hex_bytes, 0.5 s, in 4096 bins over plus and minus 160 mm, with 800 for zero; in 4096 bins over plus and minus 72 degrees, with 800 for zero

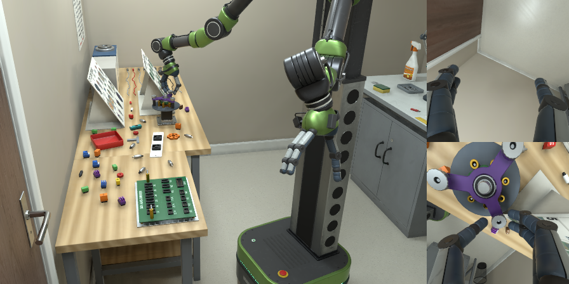R -216 702 2073, -6 100 4, -82 -7 57, 34, tips 0 -26 145, 12 25 147, -12 25 146. L 231 472 828, -15 88 -46, 88 33 35, 126, tips 0 75 145, 12 -74 147, -12 -74 147. Base. Camera 1654, 0 43 90, 100 -1 0

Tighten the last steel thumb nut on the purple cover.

7DE80C7F67FD853354BA3800800800800800800800800800800800800800800800000800800800800800800800800800800800800
